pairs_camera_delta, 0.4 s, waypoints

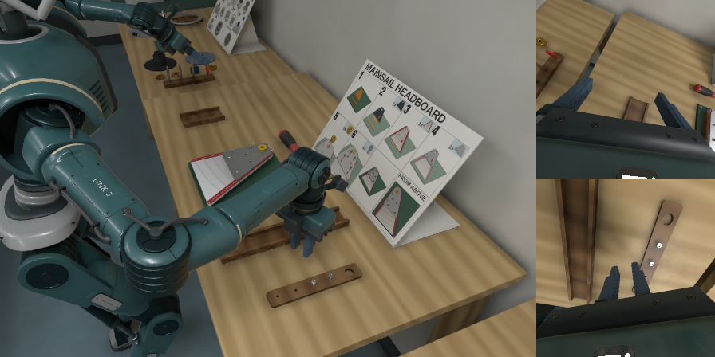R 70 142 829, -1 77 64, 74 44 -52, 22. L -229 -400 1299, 60 32 73, 52 54 -66, 110. Base. Camera 1541, 0 -77 -63

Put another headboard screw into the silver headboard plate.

R: position x=+24 y=+47 z=-24 rotation rx=-0.4 ry=-11.5 rz=-9.9 | L: position x=+0 y=+0 z=+0 | base forward=+0 left=+0 turn_left=+0.0
